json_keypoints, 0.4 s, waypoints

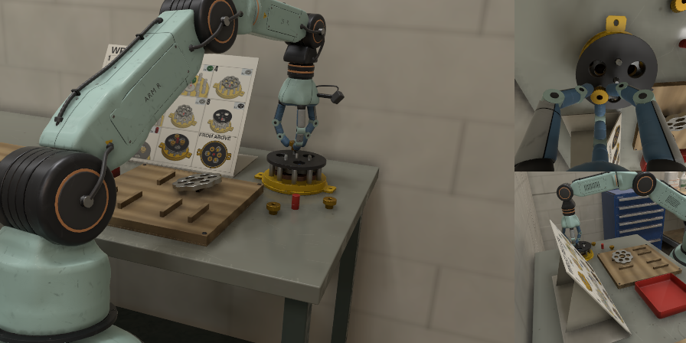R 512 -361 93, 0 0 -100, -59 81 0, 22, tips 0 -20 146, 16 9 146, -17 9 146. Base. Camera -703 -244 409, 95 -3 -31, -1 -100 6
{"arm": {"points": [512.4, -360.5, 213.2, 524.8, -377.9, 93.2, 499.9, -343.6, 93.1], "thumb": [0.0, -20.1, 146.2], "index": [16.3, 8.8, 146.0], "middle": [-16.7, 9.2, 146.3]}, "base": [0.0, 0.0, 0.000]}

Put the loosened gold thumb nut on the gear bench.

{"arm": {"points": [506.5, -361.1, 238.2, 514.6, -372.7, 118.2, 498.4, -350.2, 118.2], "thumb": [0.0, -11.8, 142.1], "index": [6.3, 2.8, 141.3], "middle": [-6.4, 1.5, 140.3]}, "base": [0.2, 0.1, 0.000]}
